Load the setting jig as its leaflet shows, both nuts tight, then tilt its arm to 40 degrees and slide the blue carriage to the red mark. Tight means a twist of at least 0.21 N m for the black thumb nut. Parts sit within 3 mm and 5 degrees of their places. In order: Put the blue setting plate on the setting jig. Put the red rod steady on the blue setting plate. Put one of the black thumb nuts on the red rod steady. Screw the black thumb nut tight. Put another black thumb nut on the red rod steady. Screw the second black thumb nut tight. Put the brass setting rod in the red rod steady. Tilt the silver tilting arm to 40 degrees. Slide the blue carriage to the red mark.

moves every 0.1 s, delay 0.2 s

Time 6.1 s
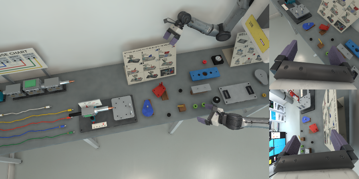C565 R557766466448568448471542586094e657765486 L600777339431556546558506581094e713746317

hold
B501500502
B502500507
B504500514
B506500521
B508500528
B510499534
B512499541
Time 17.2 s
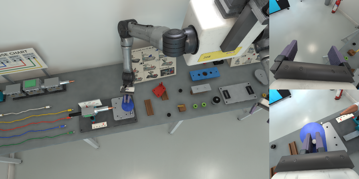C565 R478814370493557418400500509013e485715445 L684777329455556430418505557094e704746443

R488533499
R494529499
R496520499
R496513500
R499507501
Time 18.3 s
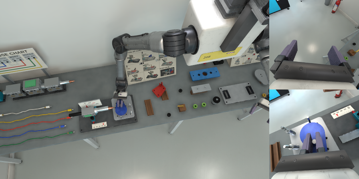C565 R470831369493557418400500508013e481727431 L684777329455556430418506557094e704746443

R500503499
R500504499500500501500
R500504499
R501505500
R500506500
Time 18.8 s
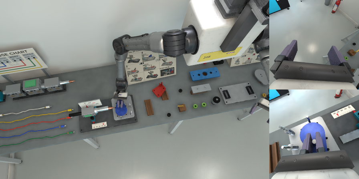C565 R470832369493557418400499508013e482728430 L684777329455556430418506557094e704746443

R500506500
R500505500
R500504500
hold
hold
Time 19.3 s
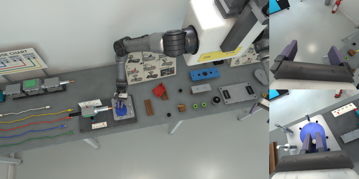C565 R470835369493557418400499508013e483730428 L684777329455556430418506557094e704746443

R500502500500501501519
hold
hold
hold
hold
R500500500
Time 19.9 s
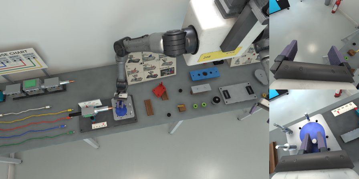C565 R470836369492557419400499509029e483731428 L684777329455556430418506557094e704746443

hold
R500497501
R501494504
R503488511500499500500
R508485518500496500500e498484517
R520483527500486502500
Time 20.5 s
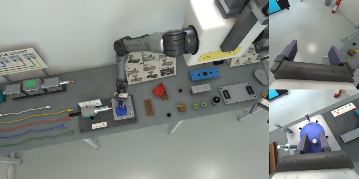C565 R471834370492557418400499509032e483728430 L684777329455556430418506557094e704746443

R534484533501476503500
R541487534502469504500e477476494
R543490531501466504500e472481479
R543493528500464504500e472487469
R542495527500463505500e475492465
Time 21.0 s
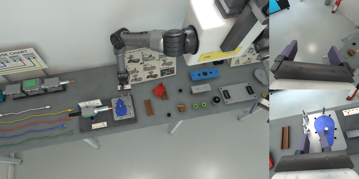C565 R485826385518559422404494473032e474717431 L684777329455556430418506557094e704746443

R540496525499463505500e479496463
R540497523499463505500e482500460
R539499523499463504500e486503461
R538500524498464504500e491505463
R539500524497463504500e494506466
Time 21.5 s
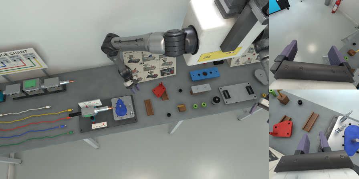C565 R504824397554562443435487425032e466715417 L684777329455556430418506557094e704746443

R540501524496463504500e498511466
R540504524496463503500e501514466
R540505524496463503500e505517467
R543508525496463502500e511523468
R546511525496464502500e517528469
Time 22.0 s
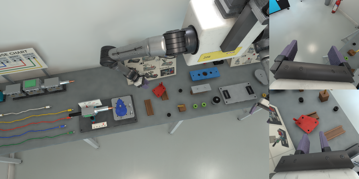C565 R527825411575564486500479402032e464721397 L684777329455556430418506557094e704746443

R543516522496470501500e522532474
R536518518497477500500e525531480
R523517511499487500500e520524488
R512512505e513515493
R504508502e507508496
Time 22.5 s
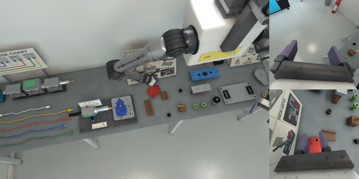C565 R546831422573566518546473415032e473734388 L684777329455556430418506557094e704746443

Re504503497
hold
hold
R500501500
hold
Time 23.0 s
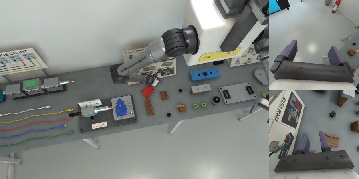C565 R549834423572566521549473417032e477738386 L684777329455556430418506557094e704746443

R500501499500501501515
R496501499500504502500
R492503498500510504500
R488506497500519507500
R486507496500528510500
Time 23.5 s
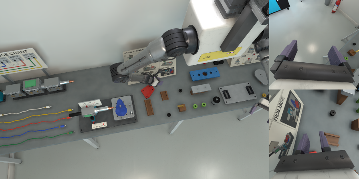C565 R549835423572567518546474415032e476737387 L684777329455556430418506557094e704746443

R485508496502533512500
R485508496503535513500
R485509495505536512500
R485508497506536512500
R486508497507533510500
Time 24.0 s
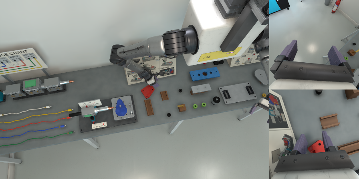C565 R542839420558580486502482402047e476731413 L684777329455556430418506557094e705746443

R489507499507528508500e532490553
R490507498506526507500e534494544
R492506499506524505500e523498526
R493506500506522504500
R492507498507521504500
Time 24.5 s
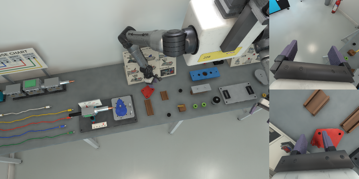C565 R535842419534590472453491412047e489725442 L684777329455556430418506557094e705747443

R492509500508523504500
R492512501510527503500
R493513501509526502500
R495511500506517501500
R498507501503508501500
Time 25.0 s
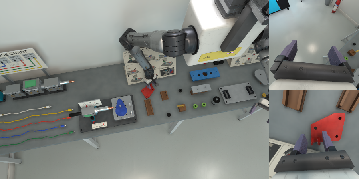C565 R531848419515596476418498442047e491729440 L684777329455556430418506557094e705747443

R499504500
R500501499500501500500
hold
hold
hold
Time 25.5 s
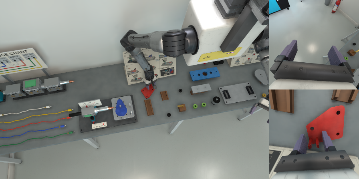C565 R530850419513597477414499449047e493731439 L684777329455556430418506557094e705747443

R500500500500500500460
R500500500500500500460
R500500500500500500460
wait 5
R500500500500500500460
R500500500500500500463
hold
hold
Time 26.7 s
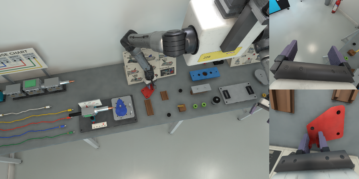C565 R530850419513596477414500449026e493731439 L684777329455556430418506557094e705747443

hold
R500498500
R500494500
R500485500
R500476500
R499467500
R500462500
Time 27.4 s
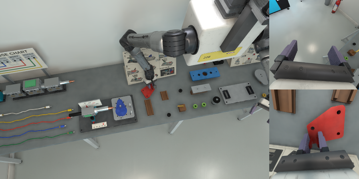C565 R530846419513597477414499449026e488727439 L684777329455556430418506557094e705747443

R500455500
R499450499500501500500e472469493
R490453489500511500500e468471482
R480462477499523500500e469478473
R474475469499534500500e474487469
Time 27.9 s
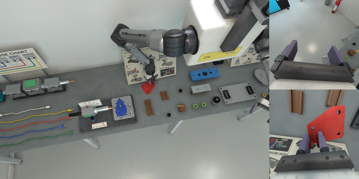C565 R530826419513597478414500449026e477715438 L684777329455556430418506557094e705747443

R473485469499540500500e479494468
R474491471499542500500e483499467
R475493473500542500500e485501464
R476495475500543500500e487502463
R477496476500543501500e489501466
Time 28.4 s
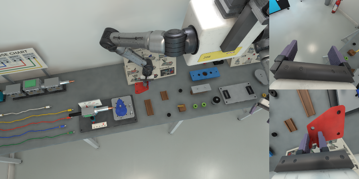C565 R517813404496597474401500514026e463709418 L684777329455556430418506557094e704747443

R478496477500543501500e492500472
R478497478500543501500e494498480
R479497478499543500500e496496488
R480498479500543500500
R480498479500542501500
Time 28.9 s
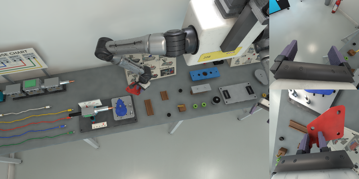C565 R506812393480597484434499575026e459708406 L684777329455556430418506557094e704746443

R480499479500542501500
R480499480500542500500
R480499479500543500500
R480499477500543501500
R480500477500542501500
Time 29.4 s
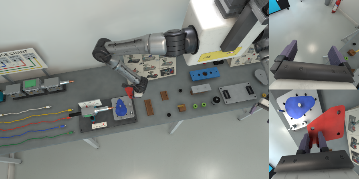C565 R495811381475597504513499599026e457706402 L684777329455556430418506557094e704746443

R479501476500542501500e501503501
R479502475500542500500
R478503473500542500500
R476504470500541500500
R476507471500535500500
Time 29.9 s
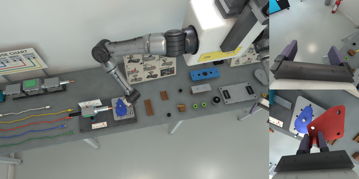C565 R484812369484597521579500561026e458708402 L684777329455556430418506557094e705747443

R479509474500525500500
R485509482500514500500
R492507490
R497504497
R499502498
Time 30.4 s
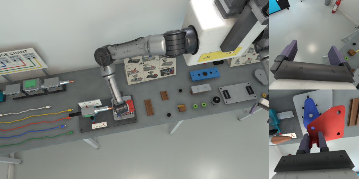C565 R475816356495597525598500519026e460714400 L684777329455556430418506557094e704747443

hold
hold
hold
R499500500501501499500
R499501500
R500502499
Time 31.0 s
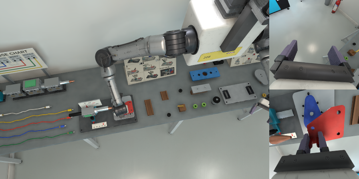C565 R474817356495597525598500519026e461715400 L684777329455556430418506557094e704747443

R500504499
R500505499501500500500
R500507500
R500509500
R500511500
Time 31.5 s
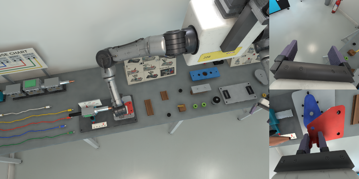C565 R474820355496596527598499518026e462718399 L684777329455556430418506557094e704747443

R500511500
R500509500
R500506500
R500504500
hold
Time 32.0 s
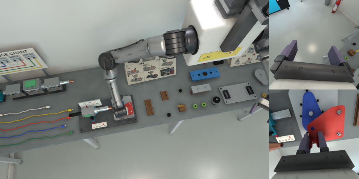C565 R474825355496596527598499518026e464722398 L684777329455556430418506557094e704747443

hold
R500502500500500500520
hold
hold
hold
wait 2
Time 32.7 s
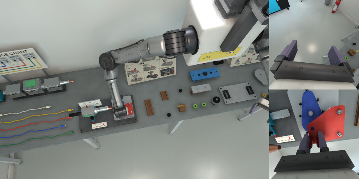C565 R474826355496596526598500518027e465722399 L684777329455556430418506557094e704746443

R500499500
R500496500
R500492499
R500485497
R501478495
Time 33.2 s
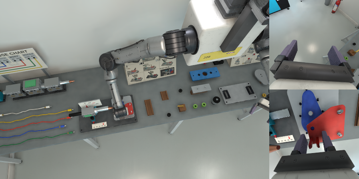C565 R474826355496596527598499518046e465722398 L684777329455556430418506557094e704747443

R501471493
R501467491
R501460489
R504457488
R515460489500495500500e490476494
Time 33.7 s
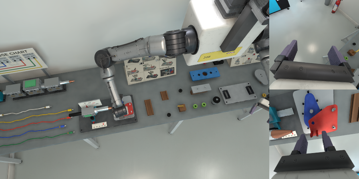C565 R474814352496596526598500518046e460713397 L684777329455556430418506557094e705746443

R530470492499489499500e494486493
R544488498498478499500e499501490
R550505502497468498500e505516488
R552515504497462497500e511528491
R550518505497459497500
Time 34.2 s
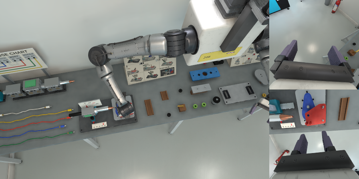C565 R485797348492597524594500534046e455703393 L684777329455556430418505557094e704747443

R548519505497458497500
R545519505497458496500
R543519505497458495500
R542519505498457495500
R542520505499458495500
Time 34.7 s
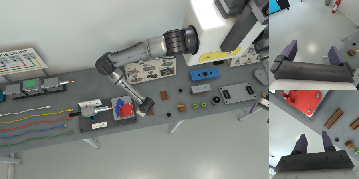C565 R510806351485598509547499588046e462719390 L684777329455556430418506557094e704747443

R541521505500458495500
R541523506501457495500
R542524506501457496500
R543526507501458496500
R544528508502458496500
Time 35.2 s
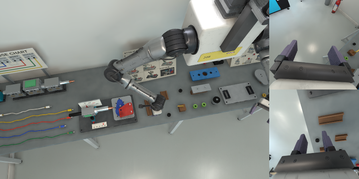C565 R534818354492600498465499594046e474735384 L684777329455556430418506557094e704747443

R544531508503458496500
R544533507503461497500
R538534507503469498500
R530533506502478499500
R517526504501489499500
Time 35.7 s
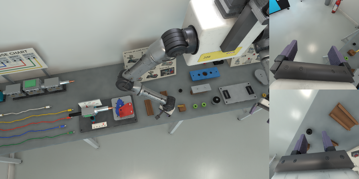C565 R555832357499600498414500551046e487746377 L684777329455556430418506557094e704747443

R508516502
R501508500
R500503500500500500500
R500501500
hold
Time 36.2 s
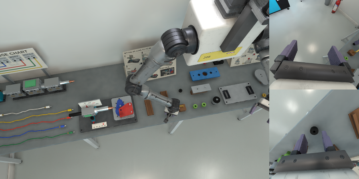C565 R563844359500600500406500533046e497753375 L684777329455556430418506557094e704746443

hold
hold
R500503499
R500507499
R500512500
R500517500
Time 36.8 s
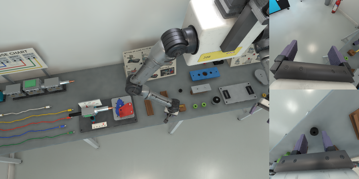C565 R564846359500600500406500533046e498753375 L684777329455556430418506557094e704746443

R500518500e511506504
R500515500
R500510501
R500505500
R500502499
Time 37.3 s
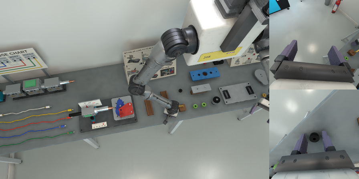C565 R564853359500600501406500533046e502755376 L684777329455556430418506557094e704746443

hold
hold
hold
R500500500500500500460
R500500500500500500460
R500500500500500500460
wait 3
R500500500500500500460
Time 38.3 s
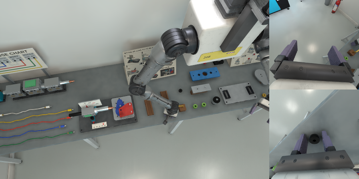C565 R564854359500600500406500533046e503756376 L684777329455556430418506557094e704746443

R500500500500500500467
hold
hold
R500498500
R500496500
R497489500
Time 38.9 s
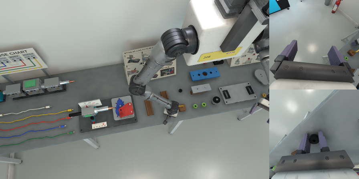C565 R564854359500600500406500533027e503756376 L684777329455556430418506557094e704746443

R493479501
R482471503500498500500
R469467506500496500500
R457467508500494500500
R451470509501493500500
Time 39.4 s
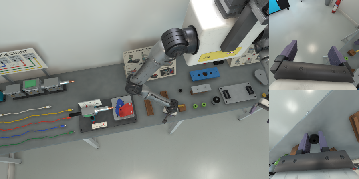C565 R560846359501600500405501532027e496752376 L684777329455556430418506557094e704746443

R449474509501492500500
R449477509500492500500
R447479510500491500500
R446481510500491500500
R446483509500492500500
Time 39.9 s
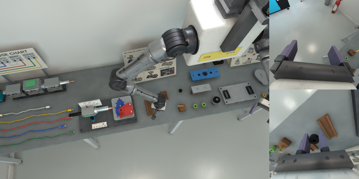C565 R534830364501600500402500519027e470729374 L684777329455556430418506557094e705746443

R446485509500492500500
R445487510500492500500
R445489510500493500500
R450493509500495500500
R459498507500497501500
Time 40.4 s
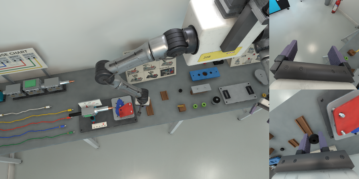C565 R508822368501600500400501505027e459711373 L684777329455556430418506557094e705746443

R471502505500498501500
R484504503
R493504502
R497503501
hold
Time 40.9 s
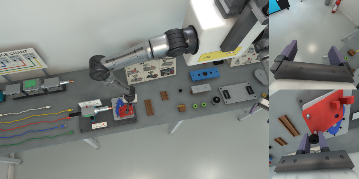C565 R489821372500600500400500499027e455701372 L684777329455556430418506557094e704746443

hold
hold
R501502500
R501505499500500499500
R500507500
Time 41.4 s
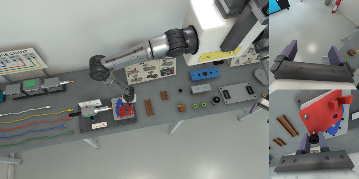C565 R489822372500600500400500499027e455701373 L684777329455556430418506557094e704746443

R500507500500502500500
R500507501500509500500
R500506500500519500500
R500503500500536500500
R500501499500552500500
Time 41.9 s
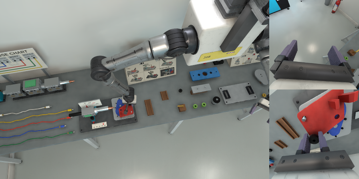C565 R489826372501600500401501512027e456704374 L684777329455556430418506557094e704746443

R500501500500560500500
R500501500500562500500
R500501500500562500500
R500501500500561500500e500504521
R500501500500561500500
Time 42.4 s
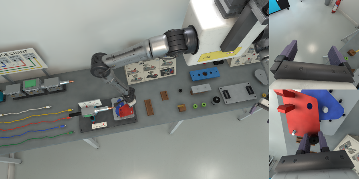C565 R489826372501600500459500591027e456705381 L684777329455556430418506557094e704746443

R500501500500562500500
R501501500500562500500
R501501500500561500500
R501501500500561500500
R501501500500562500500
